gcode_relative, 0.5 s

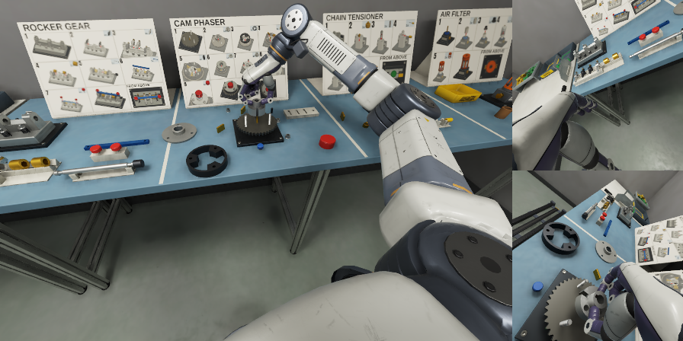R 602 -326 94, 0 1 -100, 39 92 1, 12, tips 19 28 107, 17 64 108, 6 46 63, -10 43 56, -22 41 51. L 400 400 164, 0 0 -100, -100 0 0, 96, tips 15 12 123, 21 -106 124, 4 -106 125, -13 -107 122, -28 -104 102. Base. Head -31 46. Camera 120 -41 384, 60 -35 -72, -51 -86 0

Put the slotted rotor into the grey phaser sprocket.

T1 G91 G1 X-0.3 Y-0.3 Z-5.0 A-0.9 B-0.4 C5.7 S0.0
